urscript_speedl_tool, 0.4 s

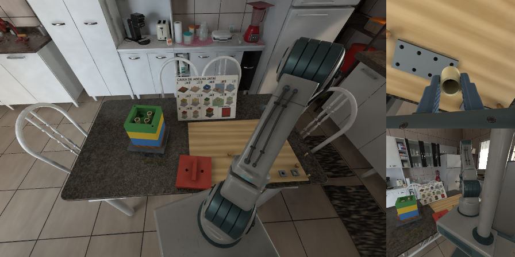R 380 664 489, 0 100 0, 87 0 49, 27. Base. Camera 838, 0 77 64, 100 0 0

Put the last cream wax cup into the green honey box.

speedl(in_tool([0.151, -0.172, -0.061, 0.02, -0.01, -0.06]), a=5)
rq_move(255)
set_base([0.000, 0.000, 0.000])
